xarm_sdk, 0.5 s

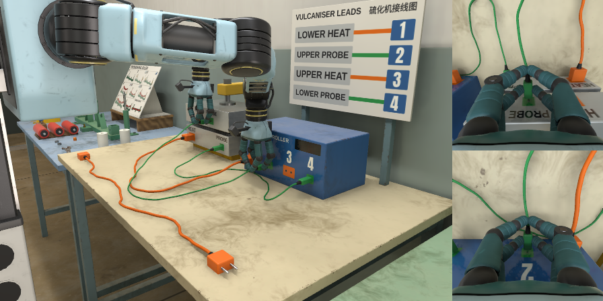R 530 -128 53, 0 0 -100, -1 100 0, 0, tips 19 -6 131, 19 8 131, -19 13 130, -19 -13 130. L 533 172 140, -7 0 -100, 3 100 0, 0, tips 19 6 132, 19 -7 132, -19 -12 131, -19 14 130. Base. Camera -109 -878 375, 56 78 -27, 81 -59 -1
right.set_servo_cartesian([530.3, -128.4, 52.9, -179.7, -0.2, -179.4])
right.set_gripper_position(0)
right.move_thumb(19.2, -5.7, 131.1)
right.move_index(18.6, 7.9, 131.3)
right.move_middle(-18.6, 13.0, 130.2)
right.move_ring(-18.6, -12.6, 130.2)
left.set_servo_cartesian([533.4, 172.2, 140.0, 179.9, -3.9, 178.3])
left.set_gripper_position(0)
left.move_thumb(19.1, 5.8, 131.5)
left.move_index(18.6, -6.7, 131.7)
left.move_middle(-18.6, -11.7, 130.9)
left.move_ring(-18.6, 13.8, 130.4)
base.move(0.0, 0.0, 0.0)

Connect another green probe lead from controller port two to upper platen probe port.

right.set_servo_cartesian([534.6, -129.0, 53.0, -179.7, -0.1, -179.4])
right.move_thumb(18.7, 18.2, 116.3)
right.move_index(18.6, -26.4, 107.4)
right.move_middle(-18.6, -18.3, 110.8)
right.move_ring(-18.6, 18.7, 110.8)
left.set_servo_cartesian([536.3, 172.1, 140.3, 179.9, -3.8, 178.3])
left.set_gripper_position(2)
left.move_thumb(18.8, -18.9, 116.3)
left.move_index(18.6, 28.0, 106.7)
left.move_middle(-18.6, 21.7, 109.3)
left.move_ring(-18.6, -19.5, 110.5)
